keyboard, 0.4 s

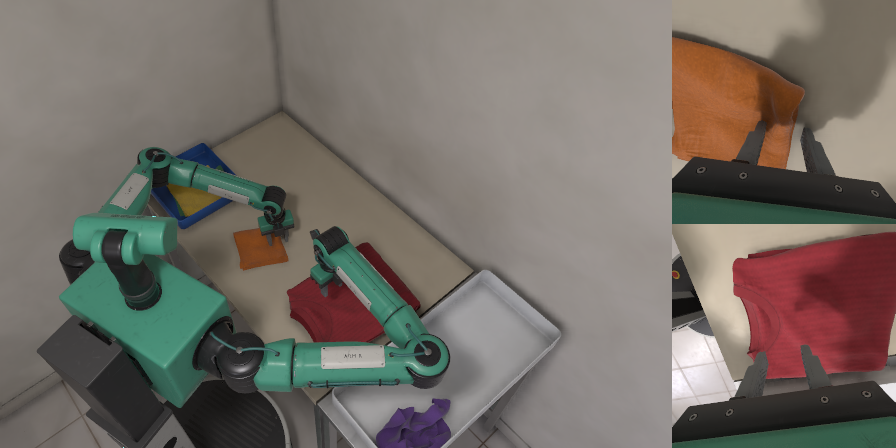R -15 1342 820, 0 100 0, 77 0 64, 43. L -201 1528 1121, -1 100 0, 95 1 32, 45. Base. Camera 1543, 0 79 61, 100 0 0

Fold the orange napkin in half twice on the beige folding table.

L> d6 r1 w2 z5
